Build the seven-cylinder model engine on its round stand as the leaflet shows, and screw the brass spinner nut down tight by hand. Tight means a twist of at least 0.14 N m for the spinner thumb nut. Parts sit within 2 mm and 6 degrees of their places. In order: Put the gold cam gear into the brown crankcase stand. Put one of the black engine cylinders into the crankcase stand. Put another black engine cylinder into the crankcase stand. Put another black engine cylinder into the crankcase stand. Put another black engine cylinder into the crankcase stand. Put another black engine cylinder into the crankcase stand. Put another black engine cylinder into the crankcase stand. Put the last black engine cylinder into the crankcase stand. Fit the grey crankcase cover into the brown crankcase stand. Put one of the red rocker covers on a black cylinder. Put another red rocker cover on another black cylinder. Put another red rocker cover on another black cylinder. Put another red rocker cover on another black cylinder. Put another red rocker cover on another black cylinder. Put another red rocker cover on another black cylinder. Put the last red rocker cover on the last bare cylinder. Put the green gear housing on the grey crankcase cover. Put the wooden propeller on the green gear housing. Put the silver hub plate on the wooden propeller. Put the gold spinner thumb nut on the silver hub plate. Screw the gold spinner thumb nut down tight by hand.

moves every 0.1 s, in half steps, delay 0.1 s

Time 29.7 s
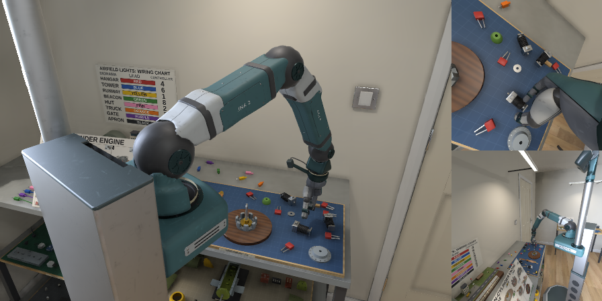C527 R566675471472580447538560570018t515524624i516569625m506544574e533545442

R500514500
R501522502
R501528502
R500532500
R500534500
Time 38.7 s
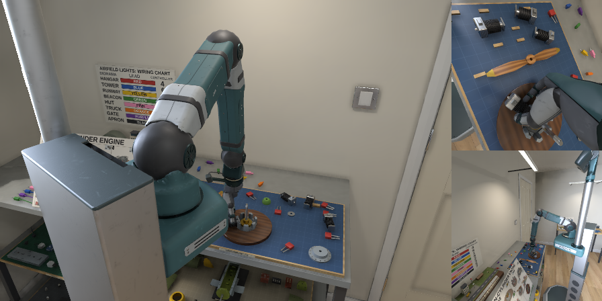C527 R504684476509582444490557582018t515522624i516568625m506543568e499539463

Ri499505501m500500502
R500498500m500500502
R500498500i499505501
R500498500i499505501m500500502
R500498500m500501502
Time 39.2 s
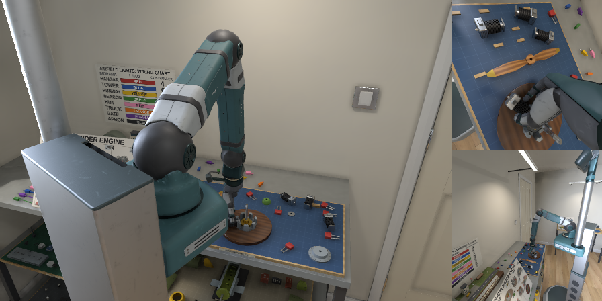C527 R504684476509582444490557582019t515523624i515570625m506543573e499539462

R501494502
R501488502
R494480502500496500500
R481470505500488500500i500498499
R457468514499470498500i500497499
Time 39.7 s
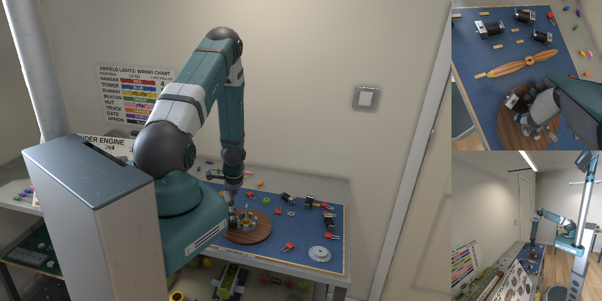C527 R504681476510582444490557582021t515522624i515574626m506544575e498536462

R428470525497450500500
R399478534497432500500i500499500
R376486542496418498500
R363494545496410498500
R363500545496410498500
